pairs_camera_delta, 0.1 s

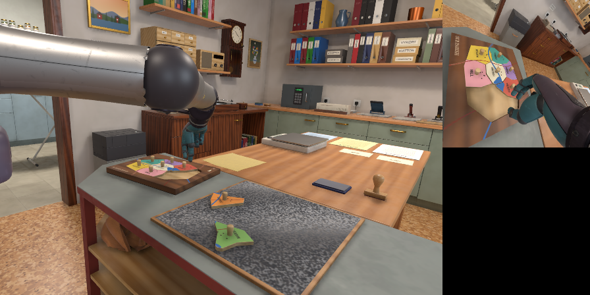R -109 29 909, -6 97 24, -31 -25 92, 27, tips 15 26 124, 24 68 126, 6 68 126, -10 41 66, -21 39 60. Camera 330, 5 -97 -24

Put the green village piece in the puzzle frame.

position x=+22 y=+7 z=-57 rotation rx=+0.2 ry=-4.4 rz=-1.0 grip=-1 thumb thumb_x=+0 thumb_y=+1 thumb_z=+0 index index_x=+0 index_y=+0 index_z=+0 middle middle_x=+0 middle_y=+0 middle_z=+0 ring ring_x=+0 ring_y=+0 ring_z=+0 little little_x=+0 little_y=+0 little_z=+0
